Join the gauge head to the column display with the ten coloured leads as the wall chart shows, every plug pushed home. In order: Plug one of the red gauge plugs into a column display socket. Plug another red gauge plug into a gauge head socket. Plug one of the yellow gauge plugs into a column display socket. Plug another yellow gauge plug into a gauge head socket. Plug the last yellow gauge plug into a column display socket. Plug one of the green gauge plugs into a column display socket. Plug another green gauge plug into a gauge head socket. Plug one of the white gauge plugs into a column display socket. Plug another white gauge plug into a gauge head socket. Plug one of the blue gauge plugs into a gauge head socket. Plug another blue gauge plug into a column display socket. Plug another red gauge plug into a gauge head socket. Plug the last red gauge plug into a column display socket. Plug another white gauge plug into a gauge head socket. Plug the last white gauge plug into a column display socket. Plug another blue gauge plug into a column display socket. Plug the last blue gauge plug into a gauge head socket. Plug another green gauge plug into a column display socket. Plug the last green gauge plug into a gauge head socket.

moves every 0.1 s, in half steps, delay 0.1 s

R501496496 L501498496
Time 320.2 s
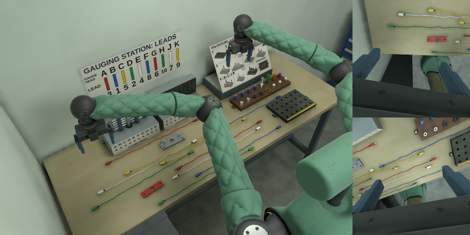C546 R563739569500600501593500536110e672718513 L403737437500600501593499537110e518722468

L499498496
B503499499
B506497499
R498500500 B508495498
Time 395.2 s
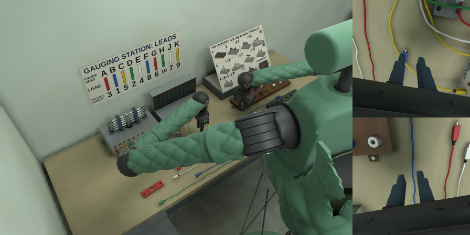C546 R578820565501600501560500420022e701736556 L516819527499600500450500587022e438756429

R527506501500516500500 L527508501500482500500
R509500498500506500500 L509500498
hold
R502498499 L502498499
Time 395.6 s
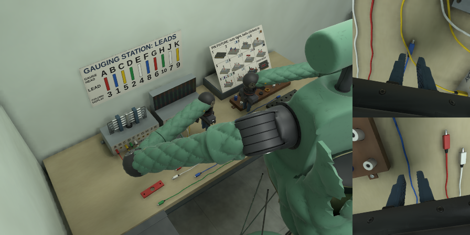C546 R582821566501600500553500415022e704737555 L519820528499600500444500583022e440759430

hold
hold
hold
L497502495502502500503
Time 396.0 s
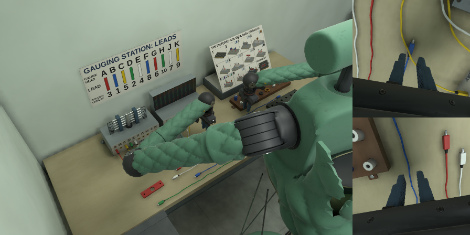C546 R582821566501600500553500415022e705737555 L519821528499600500444500583022e440759430

L490510491
L476520482500506500500
L467530475500510500495
L470538480500508500500
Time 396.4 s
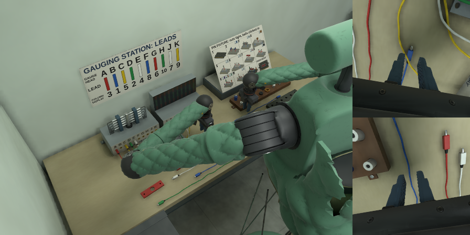C546 R582821566501600500553500415022e704737555 L515825525499600500447499585025e438757425

L481544487500506500500
L493540496
L502530499
L504520501
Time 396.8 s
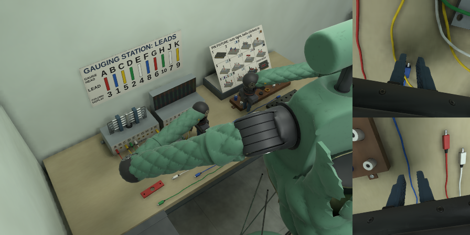C546 R582821566501600500553500415022e704737555 L512834524499600500450500586020e439758423

L504510501
L511502505
L521498507
L530496514
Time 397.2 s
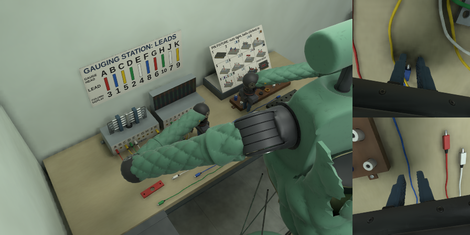C546 R582821566501600500553500415022e704737555 L514836525499600500450499586020e440760425

L534494519
L531494516
L522496510
L512498503
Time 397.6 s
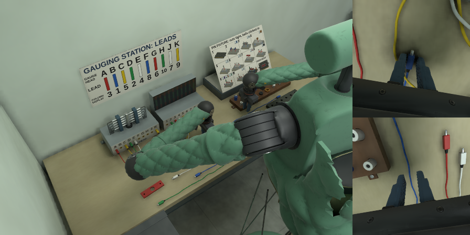C546 R582821566501600500553499415022e704737555 L520835528499600500450499586020e443763429

hold
L502496499500500500480
L502496499
hold
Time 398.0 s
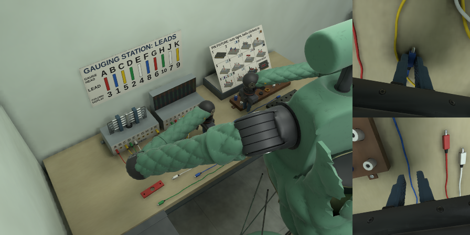C546 R582821566501600500553500415022e704737555 L520835528499600500450499586011e443763430

hold
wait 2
L500474498
L497448497
L488432491
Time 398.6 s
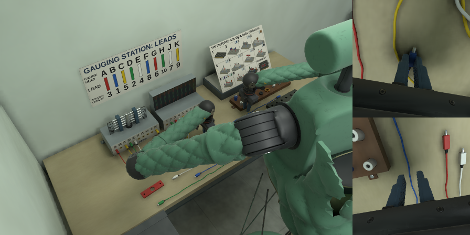C546 R582821566501600500553499415022e704737555 L520832528499600500450499586011e442761430

L477430478
L454450460
L428476441
L408494430
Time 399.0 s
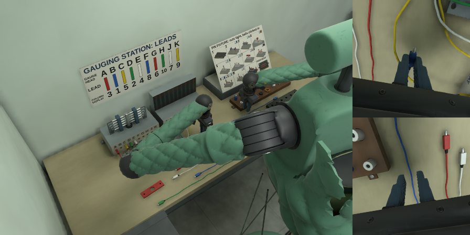C546 R582821566501600500553499416022e704737555 L512820522499600500450499586011e434752420

L399500427
L391498425
L395496426
L398496429
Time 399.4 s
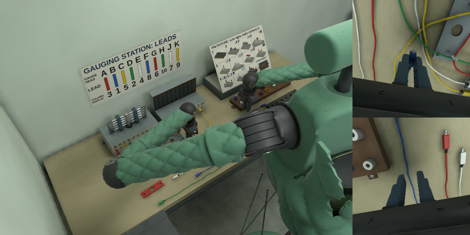C546 R582821565501600500553500415022e705737555 L490821507499600500450499586011e424735400

L400498432
L406498437
L426496449
L455498466
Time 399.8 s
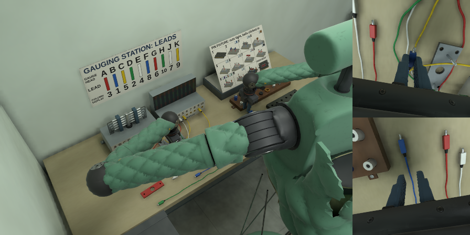C546 R582821566501600500553500415022e705737554 L469821494499600500450499586011e420719385

L482498481
hold
hold
L502498499
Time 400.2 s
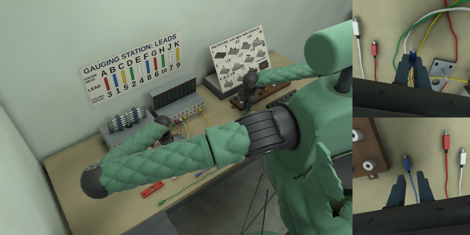C546 R582821566501600500553499415022e705737554 L465821490499600500450500586011e419716383

hold
hold
hold
R503514505
R503532513500502500500
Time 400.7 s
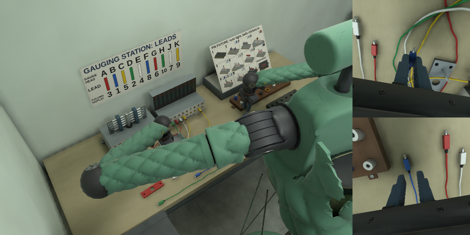C546 R582821566501600500553500415022e704737554 L465821490499600500450500586011e419716383

R505548514
R506552510
R505546503
R504532501502502500500
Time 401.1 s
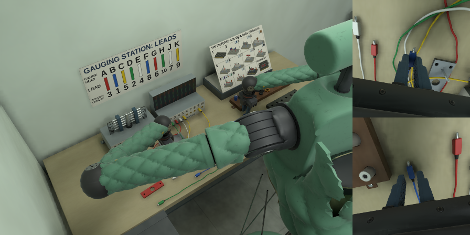C546 R583832568502600500553499415022e703742553 L465821490499600500450500586011e419716383

R500518498
R501508496
hold
hold
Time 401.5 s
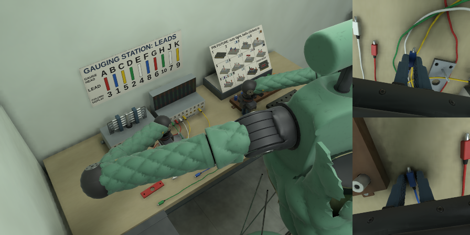C546 R582836568501600501552500415022e702743552 L465821490499600500450500586011e419716383

R502498500500500502478
hold
R502498499500500500500
hold
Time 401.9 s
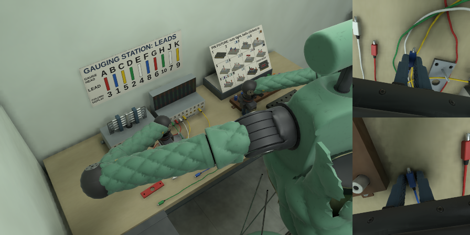C546 R582836568501600500552500415011e703744552 L465821490499600500450500586011e419716383

L502496499
hold
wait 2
R502472499 L502490499
R499446498500498500500 L502484499500502500500
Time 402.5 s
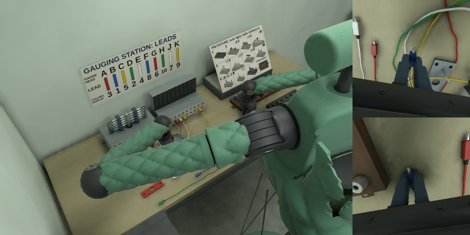C546 R582836568501600500552500415011e703743552 L465821490499600500450500586011e419716383

R482422498500488500500 L495480503500512500500
R460418496500474500500 L483478510500524500500
R424436498500452500500 L463484524500546500500
R392466496500434500500 L446494536500564500500
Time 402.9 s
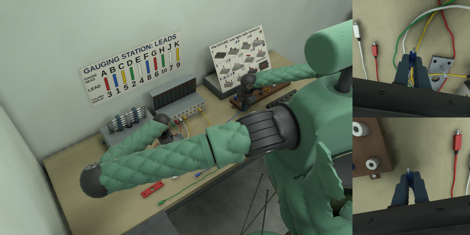C546 R576820568501600501563500423011e696736557 L462817492500600500461500592011e419714383

R371490495500424500500 L440500543500574500500
R361498496500420500500 L439498547502578500500
R365496495500420500500 L439496545502578500500
R367488496501418502500 L438494542501580502500
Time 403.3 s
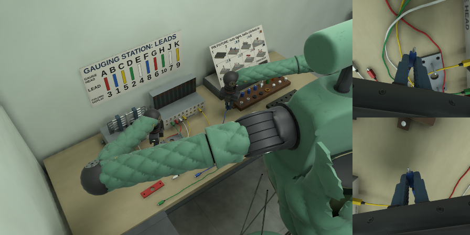C546 R548819568501600500595499468011e667733562 L448818501500600501515499599011e419717387

R376490494501420502500 L439492538500578502500
R380496493501420502500 L441494539500578502500
R394502496500426502500 L448500534502572500500
R412508498500436500500 L458506529502564500500
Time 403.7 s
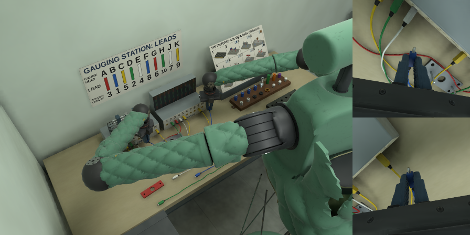C546 R521818567500600501597500526011e642730561 L434818510500600500566499575011e419719392

R442520500502454500500 L473516518500546502500
R473530499501474502500 L486524507500524502500
R496528501 L498520500500510502500
R502514499 L504512499
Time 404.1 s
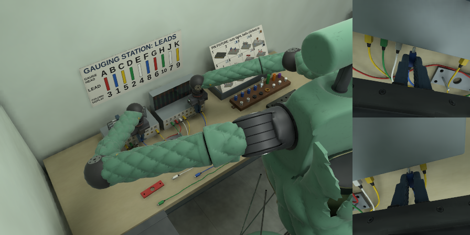C546 R509824567500600501585500552011e632731558 L428822514500600500584500554011e420722395

R502504499500500500500 L504504499502500500500
R502500499
hold
hold
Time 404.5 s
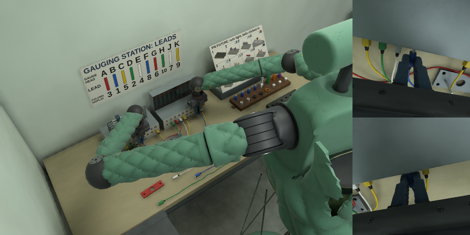C546 R509825567500600501585500553011e631732557 L429824514500600501585499553011e420722395

hold
L504498499
R504500499 L504500499
R504502499 L504506499
